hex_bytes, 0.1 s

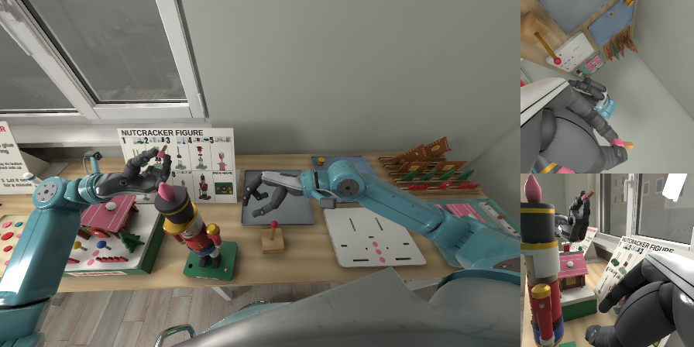R -21 375 225, -64 67 -37, -69 -29 67, 10, tips 15 29 124, 15 64 125, 7 44 74. L -206 242 262, 69 -71 15, -71 -70 -6, 1, tips 16 -35 124, 16 -58 126, 6 -44 67. Base. Head -16 48. Camera 623, 0 74 67, 100 0 0

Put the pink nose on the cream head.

82B7388A88CA818752E5B80080080080080080080080080072C8797787798F976FFF0800800800800800800800800800800800800800800
